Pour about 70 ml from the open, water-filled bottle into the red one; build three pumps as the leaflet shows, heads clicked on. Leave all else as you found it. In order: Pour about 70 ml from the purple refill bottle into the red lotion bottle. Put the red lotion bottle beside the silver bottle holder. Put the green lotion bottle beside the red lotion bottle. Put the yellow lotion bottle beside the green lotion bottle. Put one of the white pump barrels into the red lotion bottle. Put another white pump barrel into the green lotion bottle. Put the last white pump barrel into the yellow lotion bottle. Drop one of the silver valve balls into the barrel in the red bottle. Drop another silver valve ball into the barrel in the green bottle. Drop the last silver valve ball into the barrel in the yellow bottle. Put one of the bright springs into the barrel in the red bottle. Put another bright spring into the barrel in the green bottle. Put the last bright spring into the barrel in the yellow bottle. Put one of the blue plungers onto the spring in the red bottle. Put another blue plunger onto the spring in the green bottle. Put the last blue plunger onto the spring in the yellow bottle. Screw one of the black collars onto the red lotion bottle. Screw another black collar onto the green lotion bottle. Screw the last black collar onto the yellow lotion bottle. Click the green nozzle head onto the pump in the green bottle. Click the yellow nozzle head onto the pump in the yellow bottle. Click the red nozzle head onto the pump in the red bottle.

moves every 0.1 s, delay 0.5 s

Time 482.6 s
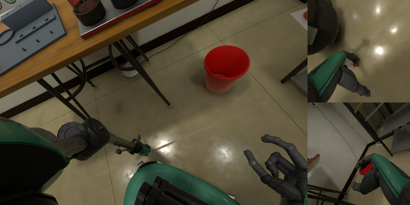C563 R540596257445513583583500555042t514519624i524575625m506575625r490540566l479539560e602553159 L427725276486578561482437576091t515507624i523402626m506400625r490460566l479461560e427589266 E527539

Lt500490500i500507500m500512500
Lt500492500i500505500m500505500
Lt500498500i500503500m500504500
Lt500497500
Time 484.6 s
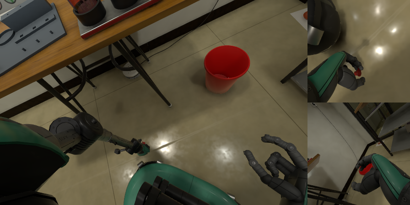C563 R540596257445513583583500555042t514519624i524575625m506575625r490540566l479539560e602553159 L427723276486578561482437575023t515475624i524441626m507433625r490460566l478461559e423586269 E527539

Lt500496500r500500501
Lt500497501i500502500m500504501r500500501l500500501
Lt500496500m500505500
Lt500495500m500505500
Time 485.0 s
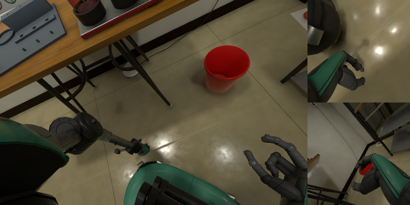C563 R540596257445513583583500555042t514519624i524575625m506575625r490540566l479539560e602553159 L427723276486578561482437575019t515474624i524447626m507433625r490460566l478461559e423586269 E527539

Lt500495500m500506500
Lt500495500m500505500
L501498500t500503500i500489500m500495500
L505496501501500501500t500510500i501484500m500488500
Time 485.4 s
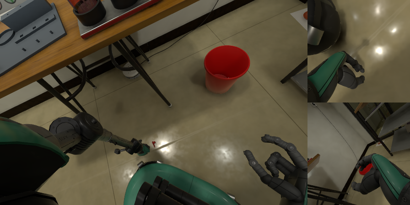C563 R540596257445513583583500555042t514519624i524575625m506575625r490540566l479539560e602553159 L427723276486578561482437575010t515469624i524450626m507438625r490460566l479461560e423586269 E527539

L510494503t500516500i500483500m500483500
L515492504502500501500t500517500i499484500m500483500
L518491505503500501500t500518500i499481500m500482500
L521492506504501501500t500518500i500480500m500482500
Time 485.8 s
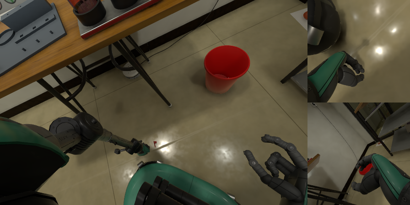C563 R540596257445513583583500555042t514519624i524575625m506575625r490540566l479539560e602553159 L427723276486578561482437575001t515464624i524450625m507445626r490460566l478461560e423586269 E527539

L522494506504501501500t500518500i500480500m500483500
L522496507504500500500t500518500i500482500m500483500
L519498506503500500500t500516499i500484499m500483500
L514500504502500501500t500511498
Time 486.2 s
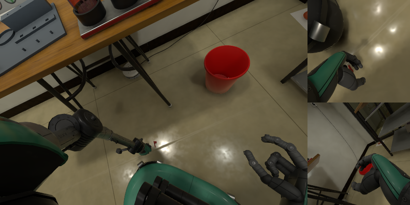C563 R540596257445513583583500555042t514519624i524575625m506575625r490540566l479539560e602553159 L431720277485576563483435574034t515478624i524431626m507428626r490460566l478461560e423585272 E527539

L510501503502500501500i500495499
L507500502
hold
L501500500
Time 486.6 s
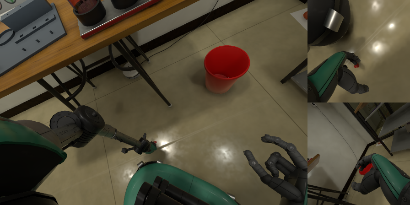C563 R540596257445513583583500555042t514519624i524575625m506575625r490540566l479539560e602553159 L440717280485573567484431571081t515501625i524404626m507405626r490460566l478461560e425584274 E527539

hold
hold
hold
hold
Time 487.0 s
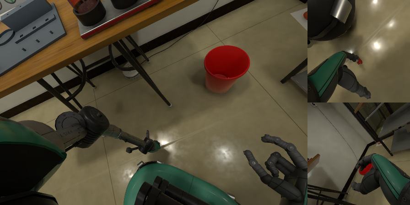C563 R540596257445513583583500555042t514519624i524575625m506575625r490540566l479539560e602553159 L444717281484571569484429569096t515512623i524395625m507394626r490460566l478461560e428585274 E527539

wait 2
L500505505498501500500
L500510509497503499500
L501512510
L500511506
L501510503
L500509501
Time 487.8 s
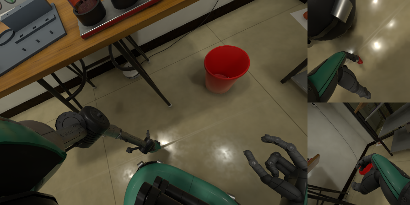C563 R540596257445513583583500555042t514519624i524575625m506575625r490540566l479539560e602553159 L444718281484571569484429569096t515512623i524396625m507394626r490460566l478461560e428586274 E527539

L500507500
L500506500
L500507502e507507485
L500508503i501492497e509508481
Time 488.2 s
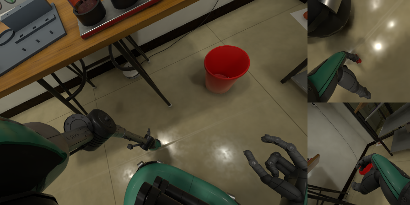C563 R540596257445513583583500555042t514519624i524575625m506575625r490540566l479539560e602553159 L444722284487573567486431571096t515512623i524396625m507394626r490460566l478461560e434588271 E527539

L498509505i500489496e514510478
L499509507i501485495e519510474
L500508508i502481494
L500501500500500500500t500497501i501482494m500503500
